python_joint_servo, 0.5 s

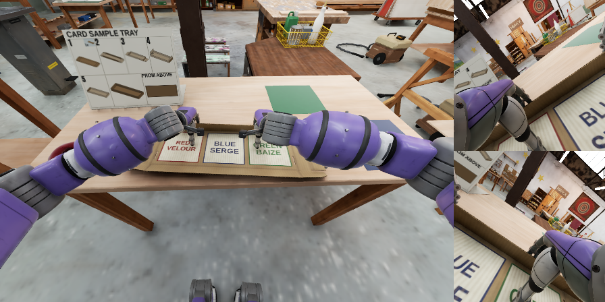R joints 95 39 -86 109 17 -72 82, 588 -94 870, 27 0 -96, 96 -1 27, 76, tips 15 -12 123, 21 83 128, 4 74 124, -12 74 122. L joints 75 43 -59 110 17 -68 61, 591 145 870, 26 -1 -96, -96 2 -26, 77, tips 15 12 123, 22 -88 128, 4 -72 125, -13 -72 121. Torso joints 400. Base. Camera 171 3 1273, 62 3 -78, 4 -100 0
right.servo_j([1.662, 0.681, -1.499, 1.900, 0.302, -1.257, 1.423])
right.gripper.move(0.076)
right.move_thumb(0.015, -0.012, 0.123)
right.move_index(0.021, 0.083, 0.128)
right.move_middle(0.004, 0.074, 0.124)
right.move_ring(-0.012, 0.074, 0.122)
left.servo_j([1.310, 0.755, -1.035, 1.919, 0.291, -1.194, 1.065])
left.gripper.move(0.077)
left.move_thumb(0.015, 0.012, 0.123)
left.move_index(0.022, -0.088, 0.128)
left.move_middle(0.004, -0.072, 0.125)
left.move_ring(-0.013, -0.072, 0.121)
torso.move(0.400)
base.move(0.000, 0.000, 0.000)

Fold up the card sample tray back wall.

right.servo_j([1.646, 0.680, -1.510, 1.897, 0.263, -1.252, 1.441])
right.gripper.move(0.054)
right.move_thumb(0.015, -0.009, 0.124)
right.move_index(0.023, 0.062, 0.125)
right.move_middle(0.004, 0.068, 0.126)
right.move_ring(-0.014, 0.061, 0.119)
left.servo_j([1.288, 0.754, -1.043, 1.918, 0.243, -1.178, 1.088])
left.gripper.move(0.059)
left.move_thumb(0.017, 0.008, 0.124)
left.move_index(0.022, -0.079, 0.127)
left.move_middle(0.004, -0.075, 0.125)
left.move_ring(-0.013, -0.076, 0.121)
